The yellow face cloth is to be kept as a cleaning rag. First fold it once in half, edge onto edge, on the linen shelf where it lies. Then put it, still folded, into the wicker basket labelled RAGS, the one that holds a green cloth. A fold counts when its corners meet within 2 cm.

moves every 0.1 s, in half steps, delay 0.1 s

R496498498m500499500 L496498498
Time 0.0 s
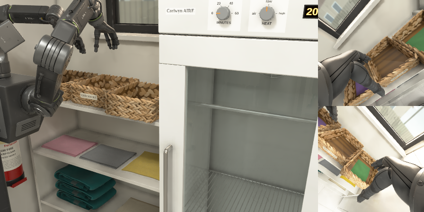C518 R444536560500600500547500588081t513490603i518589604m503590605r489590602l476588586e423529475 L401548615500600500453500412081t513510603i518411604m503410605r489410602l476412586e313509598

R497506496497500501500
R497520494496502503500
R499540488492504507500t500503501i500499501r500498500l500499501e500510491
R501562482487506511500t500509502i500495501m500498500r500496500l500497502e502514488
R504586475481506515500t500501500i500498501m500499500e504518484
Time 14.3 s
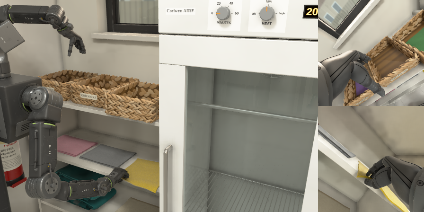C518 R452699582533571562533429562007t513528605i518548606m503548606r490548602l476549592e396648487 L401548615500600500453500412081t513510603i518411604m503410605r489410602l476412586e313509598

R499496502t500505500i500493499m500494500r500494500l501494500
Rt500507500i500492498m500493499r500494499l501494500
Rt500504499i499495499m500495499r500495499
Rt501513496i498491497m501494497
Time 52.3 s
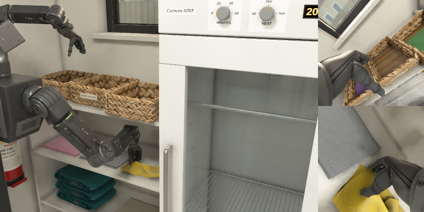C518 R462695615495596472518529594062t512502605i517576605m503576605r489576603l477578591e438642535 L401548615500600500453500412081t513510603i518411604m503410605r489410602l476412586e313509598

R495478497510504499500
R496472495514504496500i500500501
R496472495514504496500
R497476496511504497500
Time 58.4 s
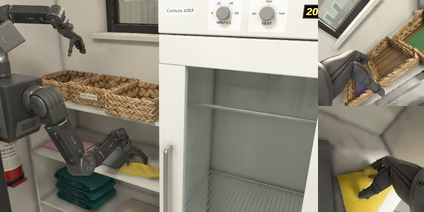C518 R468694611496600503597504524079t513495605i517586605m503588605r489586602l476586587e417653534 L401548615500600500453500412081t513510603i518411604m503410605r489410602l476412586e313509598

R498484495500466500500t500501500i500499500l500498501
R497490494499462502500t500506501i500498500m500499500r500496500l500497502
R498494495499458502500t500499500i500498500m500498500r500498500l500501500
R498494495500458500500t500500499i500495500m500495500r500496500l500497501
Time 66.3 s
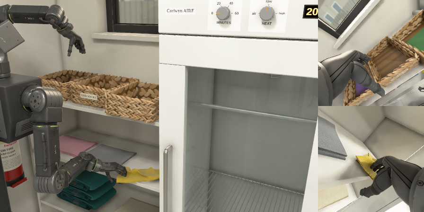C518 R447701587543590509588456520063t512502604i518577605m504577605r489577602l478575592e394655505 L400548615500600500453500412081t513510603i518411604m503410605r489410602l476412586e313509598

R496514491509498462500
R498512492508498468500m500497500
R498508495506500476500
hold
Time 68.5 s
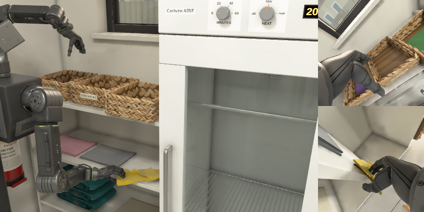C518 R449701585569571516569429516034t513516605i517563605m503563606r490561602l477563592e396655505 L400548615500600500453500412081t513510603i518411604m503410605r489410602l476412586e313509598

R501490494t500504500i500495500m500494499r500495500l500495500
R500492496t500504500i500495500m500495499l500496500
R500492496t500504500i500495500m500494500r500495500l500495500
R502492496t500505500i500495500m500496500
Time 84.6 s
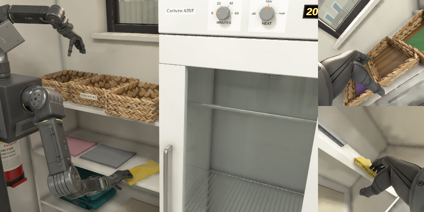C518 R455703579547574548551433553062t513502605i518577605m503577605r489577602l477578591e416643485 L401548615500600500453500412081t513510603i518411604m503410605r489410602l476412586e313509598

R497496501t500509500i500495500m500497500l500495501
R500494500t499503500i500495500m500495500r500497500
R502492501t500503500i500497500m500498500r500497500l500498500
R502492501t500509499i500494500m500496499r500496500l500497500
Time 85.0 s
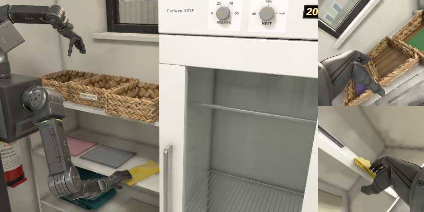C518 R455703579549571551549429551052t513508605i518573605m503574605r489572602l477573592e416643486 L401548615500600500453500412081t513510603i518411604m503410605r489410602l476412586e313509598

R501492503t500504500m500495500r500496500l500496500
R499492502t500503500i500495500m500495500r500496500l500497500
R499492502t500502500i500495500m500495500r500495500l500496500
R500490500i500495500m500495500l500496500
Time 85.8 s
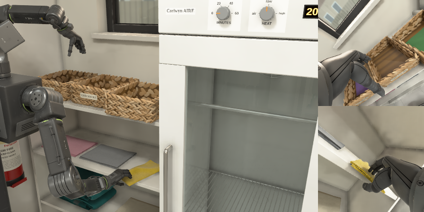C518 R456701579549571551549429551034t513517604i518563605m503563605r489562602l477564592e416643485 L401548615500600500453500412081t513510603i518411604m503410605r489410602l476412586e313509598

R499490497t500504500i500495500m500495500r500495500l500495500
R498490499i500495500m500495500l500496500
R498490499t500504500i500495500m500495500r500496500l500495500
R500492500t500504500i500495500m500495500
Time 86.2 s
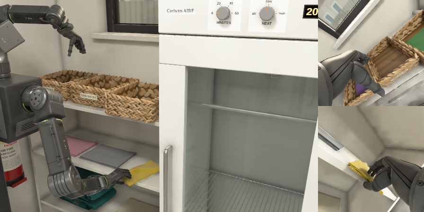C518 R456699579549571550549429551023t513521604i518556605m503556605r489555602l477557592e416642484 L401548615500600500453500412081t513510603i518411604m503410605r489410602l476412586e313509598

R502492501t500504500i500495500m500495500r500496500l500496500
R501494503t500504500i500496500m500496500
R501494503t499504500i500495500m500495500r500495500l500496500
R501494503t499505500
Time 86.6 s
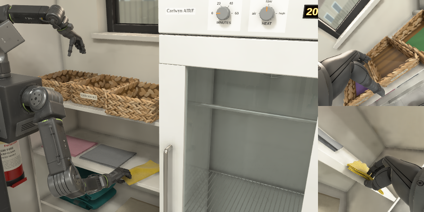C518 R457698579549571550549429551013t513525604i518551606m503551605r489551602l477553592e417642484 L401548615500600500453500412081t513510603i518411604m503410605r489410602l476412586e313509598

R501494503t500505500i500495500m500495500r500495500l500495500
R501494503t500505500i500493500m500494500r500494500l500494500
R499494502t500506499i500493499m500494499r500494500l500494500
Rt500507500i500491498m500493499r500494499l500494500
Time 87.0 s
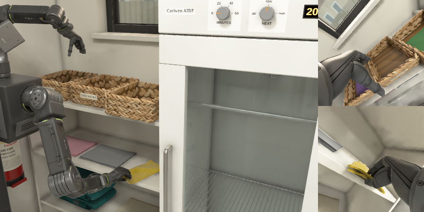C518 R458697580549571551549429551006t513528605i518547607m503547607r489545603l476546592e417642484 L401548615500600500453500412081t513510603i518411604m503410605r489410602l476412586e313509598

Rt500503499i499495499m500493499r500494499l501494500
R497498501m500493499
Rt501513496i499491497m500495497
Rt502522494i499489496m501495497
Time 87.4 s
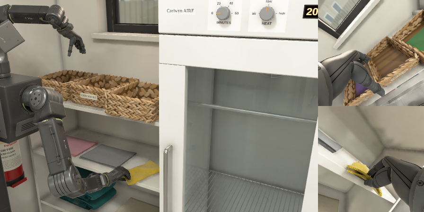C518 R458697580549571551549429551005t512526606i518544606m503542607r489539602l477540592e417642484 L401548615500600500453500412081t513510603i518411604m503410605r489410602l476412586e313509598

Rt502527491i499486495m501494496
hold
Rm501493496
Rm501493496r501499500
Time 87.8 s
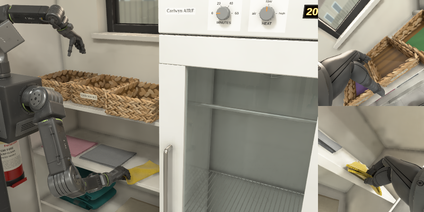C518 R458697580550571551549429551001t514529606i523544606m503542606r489539602l477539592e417642484 L400548615500600500453500412081t513510603i518411604m503410605r489410602l476412586e313509598

hold
hold
R498494499497502501500
R496486498495506502500
R496472495491512504500
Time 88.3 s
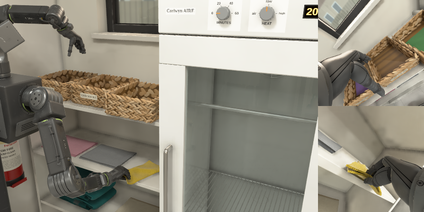C518 R458696580550571550550430551001t515529606i524543606m504542606r489539603l477539592e417642483 L401548615500600500453500412081t513510603i518411604m503410605r489410602l476412586e313509598

R494456494486516504500
R495442493483522507500i493488495
R497434489479524509500
R501434485476524514500
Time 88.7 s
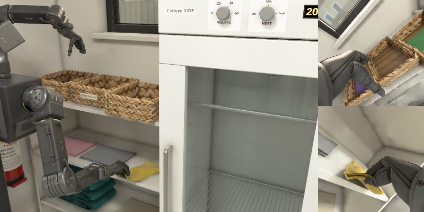C518 R458691579551576541556435551001t514529606i523543606m504542606r489539603l477539592e413642481 L401548615500600500453500412081t513510603i518411604m503410605r489410602l476412586e313509598

R510440478476520519500
R518448471476516523500i496486494
R525456466477510526500
R529464463477506526500
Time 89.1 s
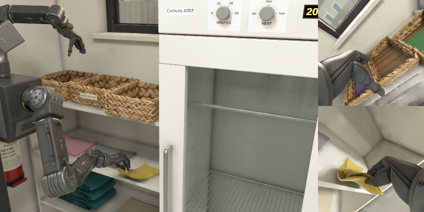C518 R460680574546586522570450551000t512530606i520544606m504542606r490539603l477539592e414639479 L401548615500600500453500412081t513510603i518411604m503410605r489410602l476412586e313509598

R529472463480504524500t503524491
R524480472485502519500
R518486480490502515500
R508492489
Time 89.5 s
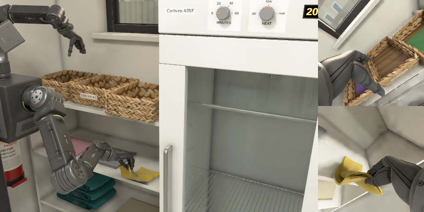C518 R464676568534594511577466554000t512530606i520544606m504542606r490539603l477539592e424632476 L401548615500600500453500412081t513510603i518411604m503410605r489410602l476412586e313509598

hold
R499496497
hold
hold
hold
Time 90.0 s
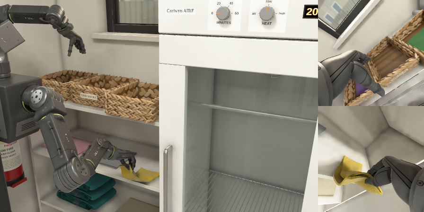C518 R465675567531595509578469554000t512530606i520544606m504542606r490539603l477539592e426630475 L401548615500600500453500412081t513510603i518411604m503410605r489410602l476412586e313509598

hold
R503496495498500504500
R509492487495500509500
R520486476489500517500
R529482468486502522500
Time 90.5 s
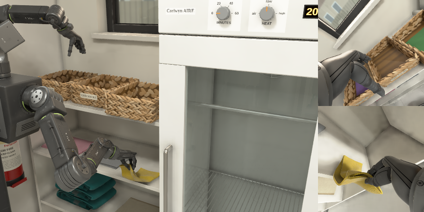C518 R466675567529595508579471555000t512530606i520544606m504542606r490539603l477539592e428629475 L400548615500600500453500412081t513510603i518411604m503410605r489410602l476412586e313509598

R541476458480502528500e565422489
R546472452477502533500
R551468448476502537500
R551468448476504540500
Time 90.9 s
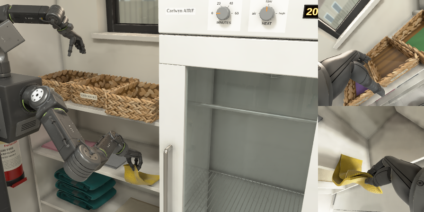C518 R472672560514599498582489556000t512530606i520543606m504542606r490539603l477539592e437617473 L401548615500600500453500412081t513510603i518411604m503410605r489410602l476412586e313509598

R550466450477504538500
R547460450481502535500
R538448455488500527500
R530434462495498518500
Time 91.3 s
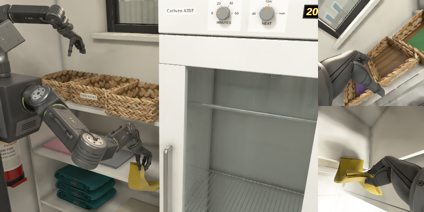C518 R480667550492599486583515554000t512530606i520543606m504542606r490538602l477539592e444606472 L401548615500600500453500412081t513510603i518411604m503410605r489410602l476412586e313509598

R517416468504496505500
R506398476515492492500m500493497
R497384480525490484500e444518461
R492376485530488478500t503525490e440522463
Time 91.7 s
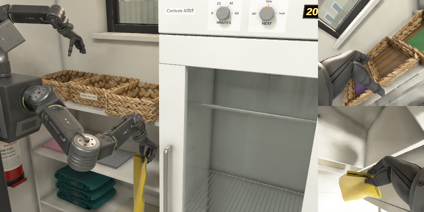C518 R485653545486598487580519556000t512530606i520543606m503542606r490538602l477539592e440605469 L401548615500600500453500412081t513510603i518411604m503410605r489410602l476412586e312509598

R490372485533488477500e442524469
R489370487536486476500e446526478
R489370487537486477500e454526484
R489372487537484477500
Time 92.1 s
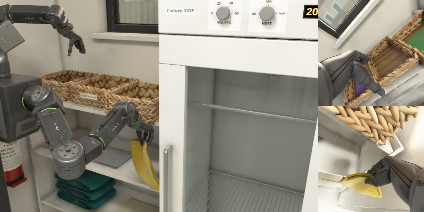C518 R484629543501600508576494565000t512530606i520544606m502542606r490538602l477539592e430609463 L400548615500600500453500412081t513510603i518411604m503410605r489410602l476412586e313509598

R491372486538484480500m502493496
R491372488538482480500
R491372488540482481500
R491372488540480481500
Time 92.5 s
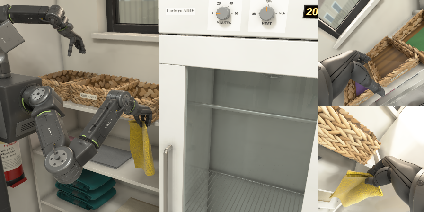C518 R483610542510596527569474568000t512530606i520544606m503542606r490538602l477539592e426613463 L401548615500600500453500412081t513510603i518411604m503410605r489410602l476412586e313509598

R491372488540480481500
R492372489540480481500e525506520
R492372489541478483500
R492372489541478483500
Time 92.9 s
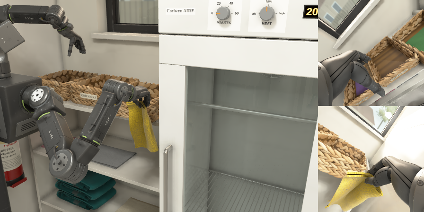C518 R482585540516584552555449566000t513531606i520544606m504542606r490538602l477539592e428616466 L401548615500600500453500412081t513510603i518411604m503410605r489410602l476412586e313509598

R491374491541478483500
R490374497540478481500
R486378509537478477500
R483380523532478474500e554468527
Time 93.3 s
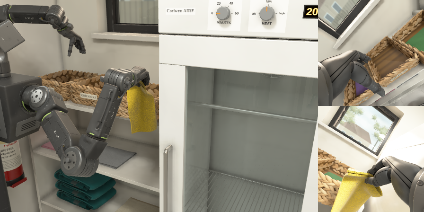C518 R481564540516568571540429559000t513531606i520544606m504542606r490538602l477539592e436615470 L401548615500600500453500412081t513510603i518411604m503410605r489410602l476412586e313509598

R476384540530480470500
R472388556530482469500
R474400570528488470500
R479412582525492475500m500492496
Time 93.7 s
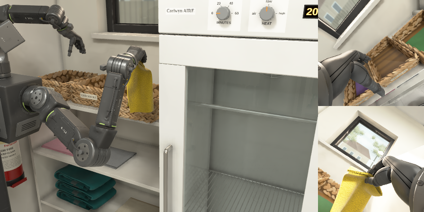C518 R478544547517552584520415549000t513531606i520545606m504542606r490538602l477539592e445609475 L401548615500600500453500412081t513510603i518411604m503410605r489410602l476412586e313509598

R490432595517498482500
R501452607511502488500
R515472619503506495500
R525488627496510498500
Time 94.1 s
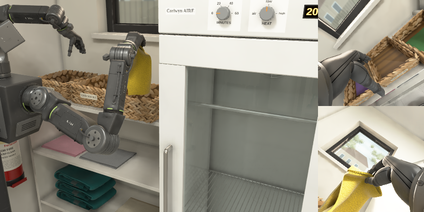C518 R477533563521543588510410542000t513531605i520545606m503542606r490538602l477539592e453600479 L401548615500600500453500412081t513510603i518411604m503410605r489410602l476412586e313509598

R531496632493514501500
R533500633490514501500
R532502635490516501500
R533502636489516503500
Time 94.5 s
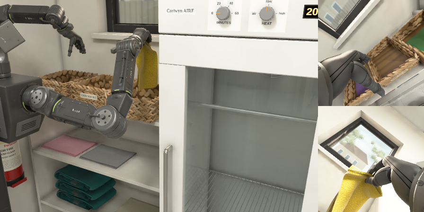C518 R483532582525547585513411545000t513531606i520545606m503542606r490538602l477539592e459587486 L401548615500600500453500412081t513510603i518411604m503410605r489410602l476412586e313509598

R533502636489516503500
R534502634489516503500e525412588
R534502634490516501500e520420597
R534504632489514503500
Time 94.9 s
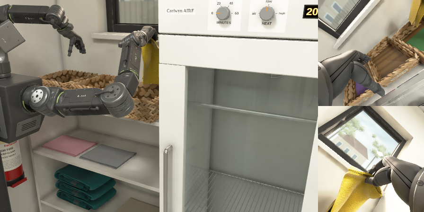C518 R490532608532554578520416550000t513531606i520545606m503542606r490538602l477539592e465571498 L401548615500600500453500412081t513510603i518411604m503410605r489410602l476412586e312509598

R529502623492514502500
R524502606492512502500
R520502581495510502500
R513500557496508500500
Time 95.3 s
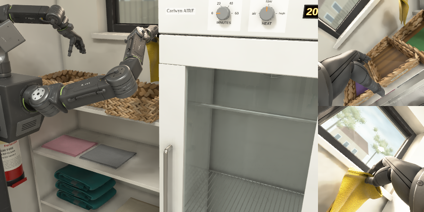C518 R496533628535559573525419553000t513531606i520544606m503542606r490538602l477539592e466559515 L401548616500600500453500412081t513510603i518411604m503410605r489410602l476412586e312509598

R506500531e494476533
hold
R499496502
hold
